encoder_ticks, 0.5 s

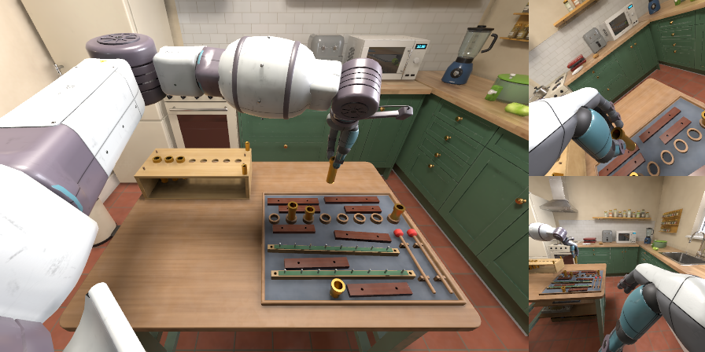R joints 13 57 64 111 116 -101 3, 401 -551 1152, -7 55 -83, 92 35 15, 119, tips 21 -13 152, 30 130 154, 6 130 155. L joints 133 52 -101 115 60 -90 96, 743 234 1034, 0 0 -100, -85 -53 0, 23, tips 22 -37 153, 34 -79 154, 8 -80 154. Torso joints 409. Base. Head 40 38. Camera 211 56 1373, 60 51 -61, 65 -76 0
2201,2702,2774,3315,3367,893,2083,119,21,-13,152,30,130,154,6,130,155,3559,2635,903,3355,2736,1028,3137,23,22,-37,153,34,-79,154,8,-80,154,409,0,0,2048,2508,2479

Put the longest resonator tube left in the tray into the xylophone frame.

2197,2696,2768,3315,3361,893,2078,119,21,-13,152,30,130,154,6,130,155,3560,2807,917,3418,2726,1054,3028,8,23,-49,150,33,-73,153,8,-74,152,416,0,0,2048,2507,2479
